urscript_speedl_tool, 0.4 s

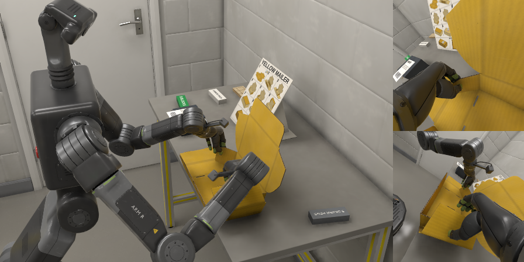R 83 884 1129, -5 98 20, -20 -21 96, 66, tips 15 5 124, 21 88 126, 3 84 126, -12 89 122, -27 90 109. L 63 940 1414, 23 97 -7, -36 2 -93, 0, tips 15 -47 122, 20 -58 125, 4 -61 125, -12 -56 122, -28 -57 110. Base. Camera 1802, -1 51 86, 100 3 0

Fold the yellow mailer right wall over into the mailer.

speedl(in_tool([0.003, -0.024, -0.018, 0.00, 0.00, 0.01]), a=5) # right
rq_move(74) # right
set_thumb([0.000, 0.000, 0.000]) # right
set_index([0.000, 0.000, 0.000]) # right
set_middle([0.001, 0.006, 0.000]) # right
set_ring([0.000, 0.000, 0.000]) # right
set_little([0.000, 0.000, 0.000]) # right
speedl(in_tool([0.000, 0.001, 0.000, 0.00, 0.00, 0.00]), a=5) # left
rq_move(255) # left
set_thumb([0.000, 0.000, 0.000]) # left
set_index([0.000, 0.000, 0.000]) # left
set_middle([0.000, 0.000, 0.000]) # left
set_ring([0.000, 0.000, 0.000]) # left
set_little([0.000, 0.000, 0.000]) # left
set_base([0.000, 0.000, 0.000])
